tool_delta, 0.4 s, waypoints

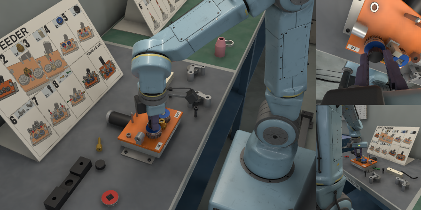R -24 611 622, 0 100 1, -29 -1 96, 25. Camera 698, -2 66 75, 100 3 0

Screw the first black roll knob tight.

R510504502501500592491
